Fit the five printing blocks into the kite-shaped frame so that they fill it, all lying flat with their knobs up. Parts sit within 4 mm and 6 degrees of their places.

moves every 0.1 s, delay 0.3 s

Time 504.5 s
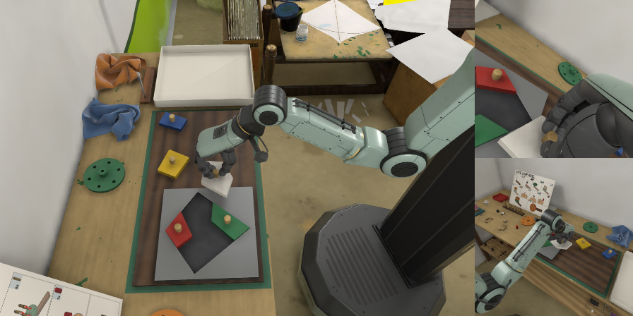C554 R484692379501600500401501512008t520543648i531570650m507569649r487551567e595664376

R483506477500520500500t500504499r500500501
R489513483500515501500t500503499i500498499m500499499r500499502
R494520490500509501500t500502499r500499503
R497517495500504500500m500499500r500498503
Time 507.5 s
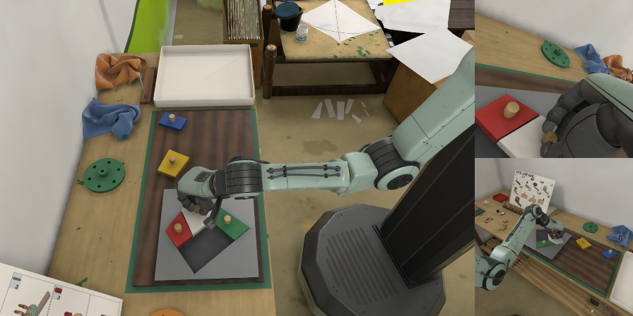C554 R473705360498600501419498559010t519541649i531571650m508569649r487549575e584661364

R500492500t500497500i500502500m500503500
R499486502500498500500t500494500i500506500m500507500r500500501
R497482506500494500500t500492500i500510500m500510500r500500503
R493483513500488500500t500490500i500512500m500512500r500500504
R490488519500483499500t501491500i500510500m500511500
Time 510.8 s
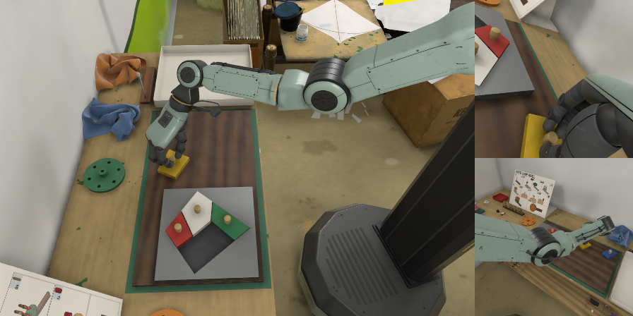C554 R451707402500600500426500433017t520540648i531574649m508576649r487548579e549634399

R500499500t502519493i498492497m500492496
R500491500t501515496i499492498m500492498r500500496
R501482499t501516495i499491497m499491497r500500496
R503475496500503500500t501517494i499490496m499490496
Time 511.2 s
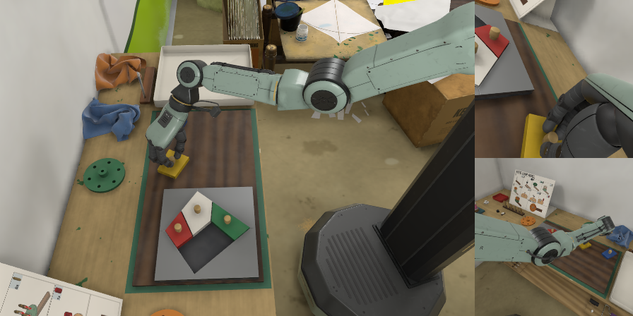C554 R451707402500600500426500433011t520543647i530572649m508573649r487548579e549634399

R504474491500508500500t502518493i498490496m499490495r500500497
R507479485500513500500t502518493i498491497m500489495r500501497
R509485481500516500500t502520492i498490497m500488495r500501497
R512490476500520499500t502523490i498489496m500487494r500501497
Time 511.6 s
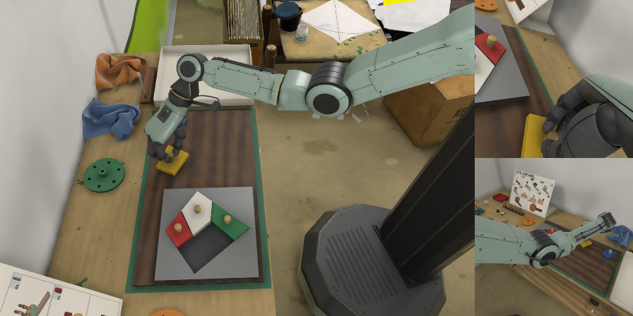C554 R451700402500600500425500434006t520545647i531570649m507572649r487548574e552637397

R514494471500525499500t502522491r500501497
R516497469500528500500t502521492i498490497m500487495
R516499468501528500500t502519493m500488495r500501498
R516500468501528500500t501518493i498491497r499502499
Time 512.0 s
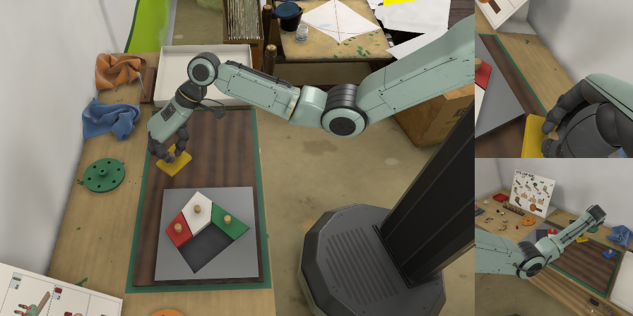C554 R455693394500600500411500454006t520546647i531569649m508572649r487550570e562647390

R516500469500527500500t501515495i498493498m499490496
R515500469500527500500t501512496i498494498m499492497
R515501469500527500500t501511497i498495498m499493497
R515501468500527499500t501509497i499496498m500494497
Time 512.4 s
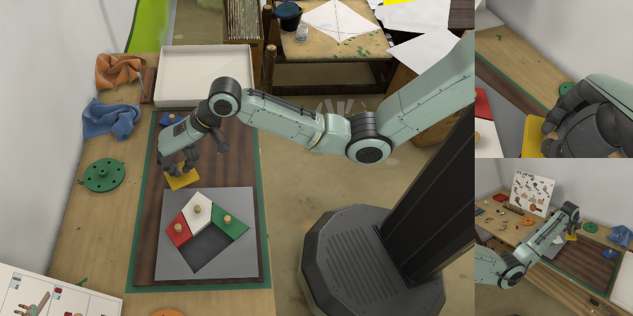C554 R462692380500600500400500496006t520545647i531568649m508572649r487551568e575657378

R516501468500528499500t500508498i499497499
R516500467500529499500
R517500466500530499500t500509497i499496499
R517500464501531499500
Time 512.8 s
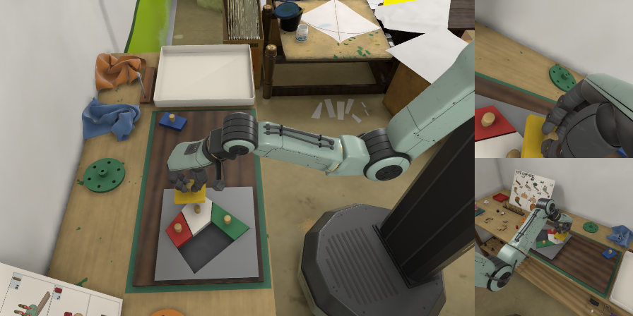C554 R469692367499600499407500536007t520545648i531569649m507572649r486552568e581660369

R517501464501531499500t500508497i499497499
R515504468500527498500
R513507474500522498500
R509514482500516499500t501510497i499496499
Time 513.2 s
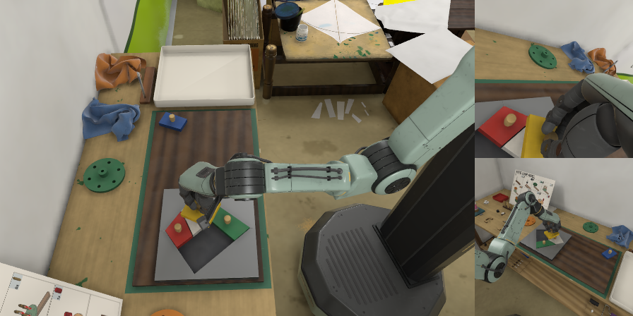C554 R477692352499600500433499574007t520545648i531569649m508572649r486552568e580658359

R506521489500510499500t501511496i499495498m500493497
R503517495499505499500t501512496i499494498m500492497
hold
hold
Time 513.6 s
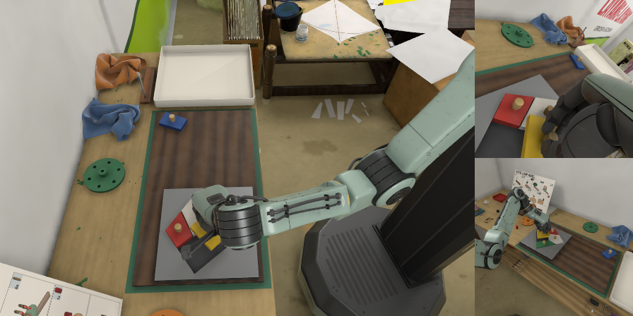C554 R482695341499600501462499592007t520544648i531569649m508572649r486552568e575654351

R500500500
hold
R500501498502499500500t500510497i498495499
R501502497503497502500
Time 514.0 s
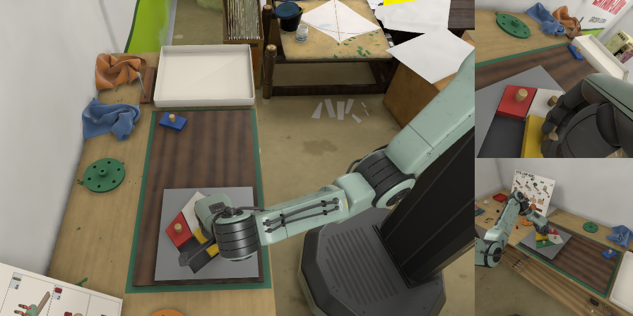C554 R483699340499600500466500594006t520545647i531569649m508571649r486552568e575654350

R501504497503498502500m500493497
R501506499t500509497i499496498m500494497
R499504502t500508498i499497499m500495498
R499502504t500506498i499498499
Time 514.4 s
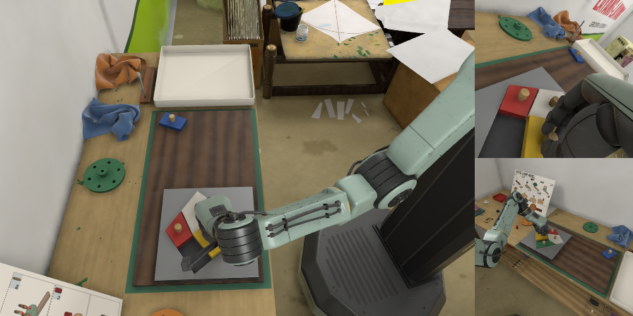C554 R483700339498600503464497593007t520544648i530569650m508571649r486552568e575654349

R499501504t500507498
R500501502t500506498
R500503501t500504499i500499500m500497499
R500505500
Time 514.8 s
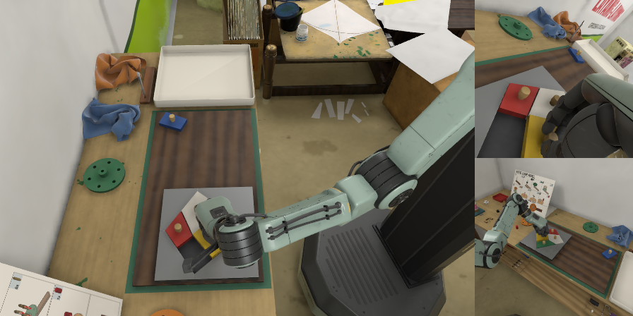C554 R483702340498600503464496593007t520544648i530569650m508571649r486552568e576654350

R501506500i500498499r500499500
R503505499
hold
Rr501500501
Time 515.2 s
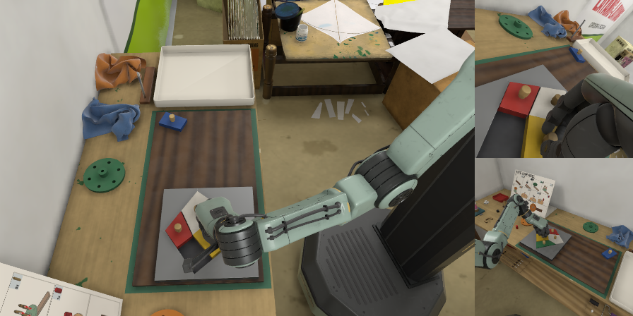C554 R483704340498600503464496593009t520543648i531570650m508572650r486552568e576654350

Rt500506498i499496499m500496498
Rt499505498i499497499
Rr500500499
Rt500502500i500499500m500499500
Rt500500501i500501500m500501500r499500500
Rt500499500r500500501
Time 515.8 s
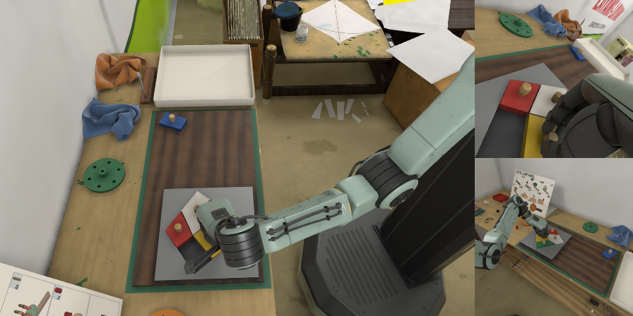C554 R483705340498600503464496593008t520543648i531570649m508571649r487551568e576655350

R500499500i500501500m500501500
R500496500t500499500i500501500m500501500
R500492500t500497500i500502500m500503500
R499486504500499500500t500493500i500507500m500507500r500499502
R496482510t500490500i500510500m500509500r500498506
R493485519500499500500t500488500i500511500m500511500r500497508
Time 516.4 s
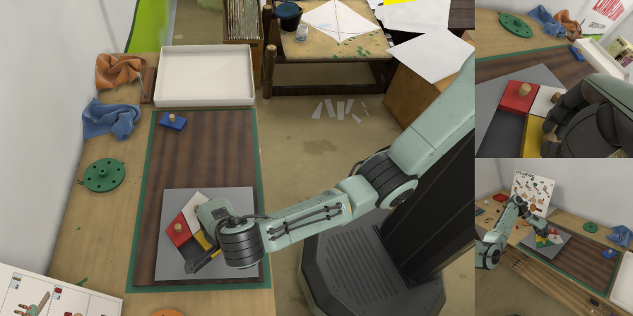C554 R484704340498600503464496593012t520542648i531572650m508573650r487551569e576655350

R490489528499498500500t500489500i500509500r500498507
R487494537499497500500r500499505
R484498544500497500500r500500503
R483500548500497500500
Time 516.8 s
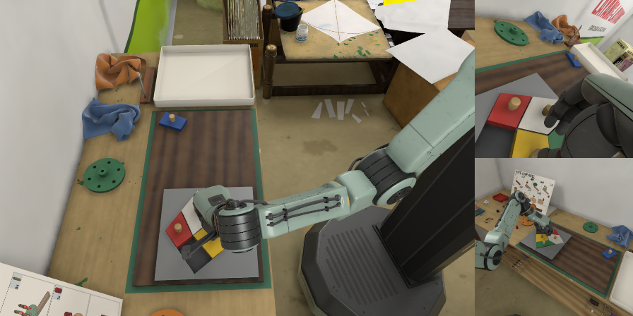C554 R481697346498600503462496592034t520530648i531583650m508584650r487549575e576655352

R482501549500497500500
R482500549500497500500
R482500549500497500500
R483500550500497500500
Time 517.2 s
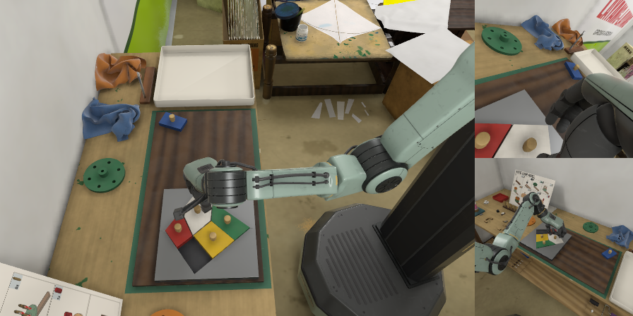C554 R474696365498600502458498591043t520525648i531587650m508587650r487548579e574655359

R482500550500497500500
R482499550500496501500
R482500549500496501500
R482500549500497501500
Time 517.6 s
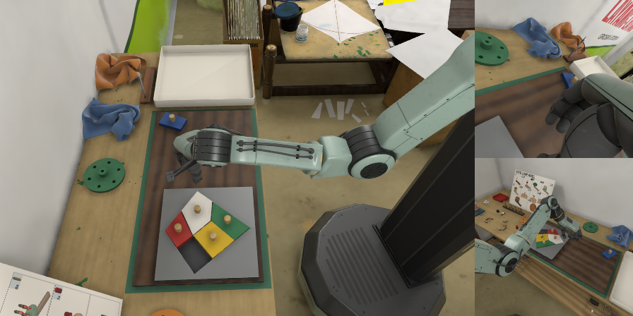C554 R466696387499600501453499588043t520525648i531587650m508587650r487548579e570654367

R482499550501497500500
R481499549500497500500
R481499549500497501500
R482500548500497501500
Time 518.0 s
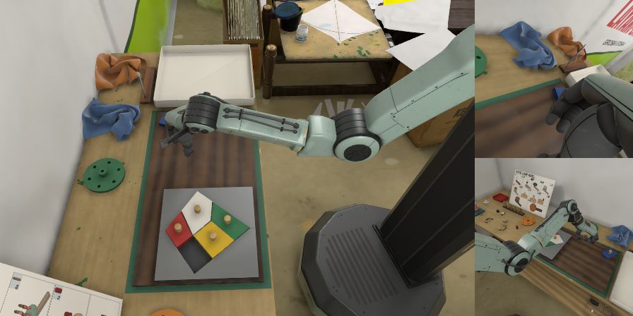C554 R459696409500600500449500586043t520525648i531587650m508587650r487548579e564650377

R484500546500497500500
R486501541500497500500
R487503533
R491508523501498501500
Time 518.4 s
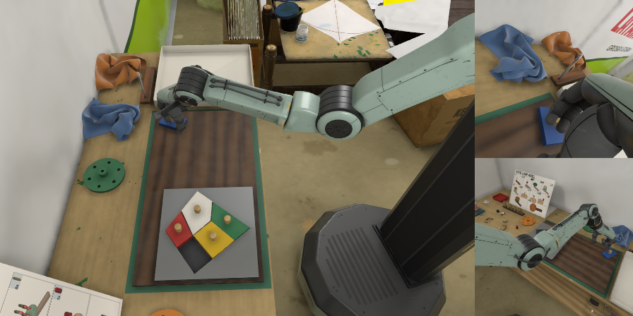C554 R451696430500600500445500583043t520525648i531587650m508587650r487548579e556643387

R494512513
R497510505
R499503501
hold
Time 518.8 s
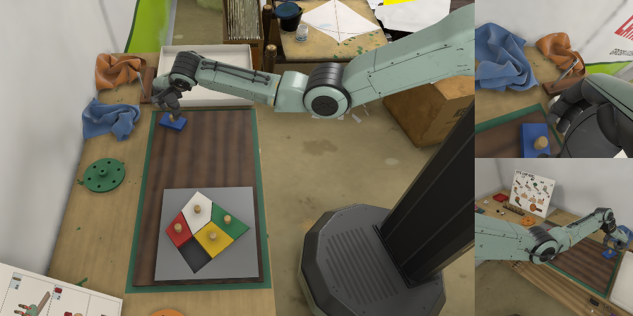C554 R446699444501600500442501581043t520525648i531587650m508587650r487548579e549634395

hold
R500508499t500501500i500499500
R501515499t500504500i500496500m500496500
R501515499t500507500i500492500m500493500
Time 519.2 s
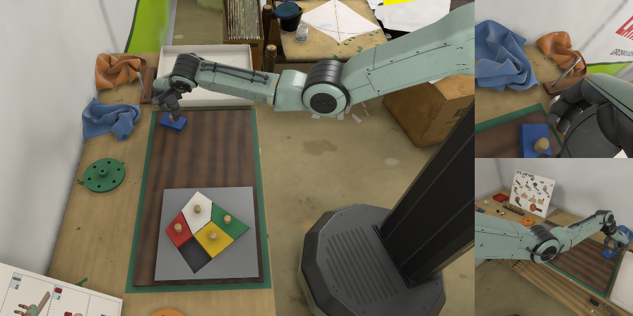C554 R446701444500600500442500581043t520525648i531587650m508587650r487548579e548633396

R500510500t499510500i500490500m500490500
R500505500t499510500i500489500m501489500
R500502500t500509500i500495500m501490500
Rt500507500i500495500m500496500
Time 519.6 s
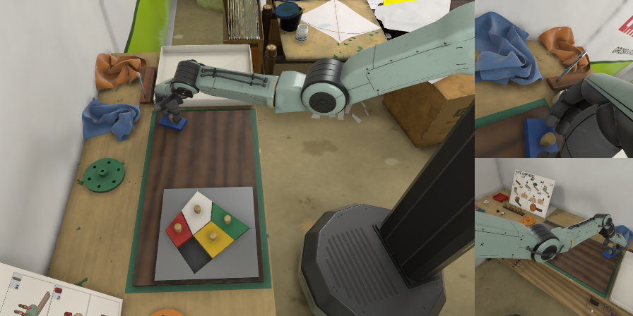C554 R446706444500600500442500581033t520530648i531581650m508582650r487548579e548633396

Rt500502500i500496500m500497500
R500500500t500502500
Rt501509497i499495498m500494498r500500499
Rt502521493i498490496m499489495r500500497
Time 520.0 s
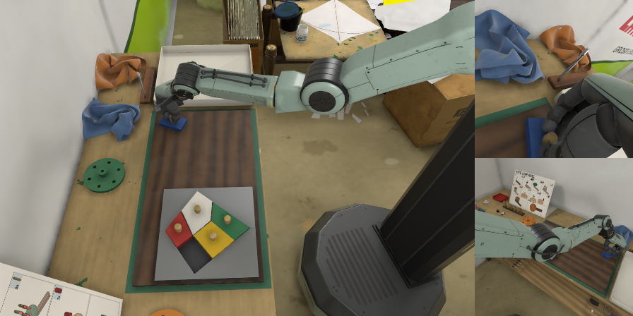C554 R446707444500600500442500581013t520540648i531573650m508572650r487548579e547632396

R500498500t503525490i497488495m499487494r500500496
R500491500t502521492i498490496m499490495
R500482499t502519493i498489496m499491496r500500497
R501476494500497500500t501518494r500500497
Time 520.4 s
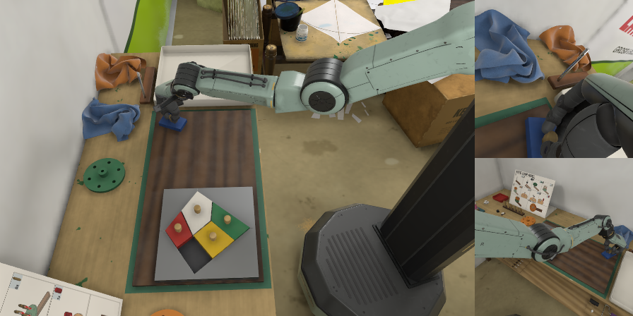C554 R446707444500600500442500581007t520543648i531570649m508569649r487548577e547632396

R503474488500492500500t501516495i498490497m500492497r500500497
R505477480500486500500t501514495i498491497m500494497r500501497
R507483471500480500500t501512496i498493498m500495498r500501497
R509490462499475499500t500509497i498494498m500496499r500501497
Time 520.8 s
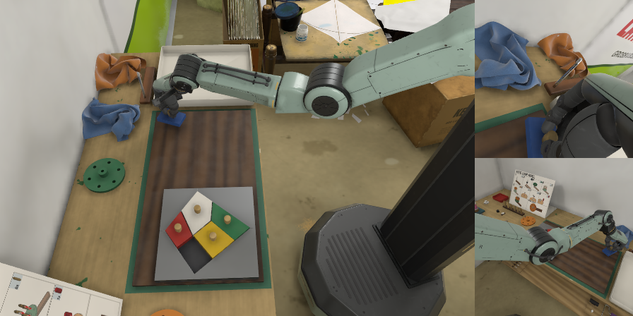C554 R446699442500600500439500579006t520544647i531570649m507568649r487548573e549635396

R510495455499471499500t500507498i498495498m500497499r500501497
R511498452499468500500t500506498m500498499
R512500451499467500500t499506498i499496498r500502498
R511501451499467500500t499505498i499495498
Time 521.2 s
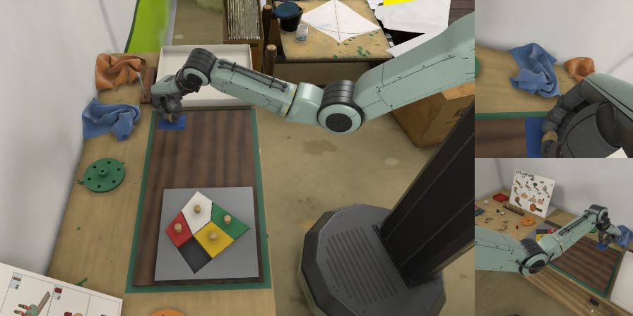C554 R449692429500600500417500556007t520543648i531571650m508568649r487550570e558644392

R511501451499467499500t500508498i499494498
R511501451499467499500t500511497i499492498m500496499
R510500451499467500500t501514495i498491497m500494497
R511500450499466500500i498491497
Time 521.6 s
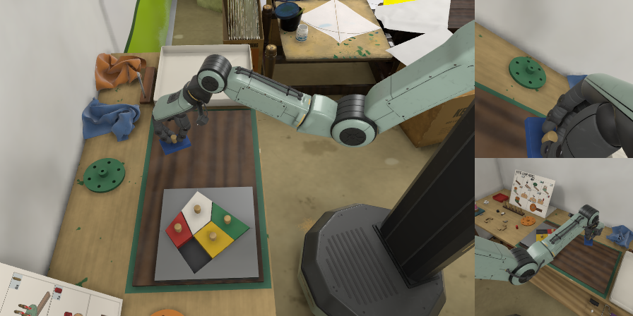C554 R454692407500600501400500510008t519543648i531571649m507568649r487552567e566651388

R511500450499466499500t500511496i498493498m500495498
R511500451499467499500t500510497i499493498m500497499
R511500450498467499500
R511501450498467499500
